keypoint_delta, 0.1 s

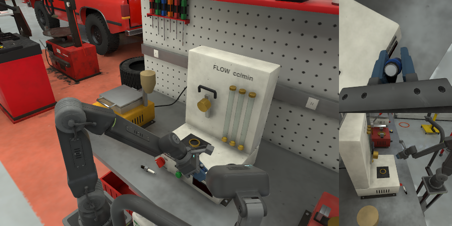R 120 654 602, 64 76 -6, -9 0 -100, 21. Camera 815, 0 54 84, 100 0 0

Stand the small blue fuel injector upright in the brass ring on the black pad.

R493482540496499494504499536
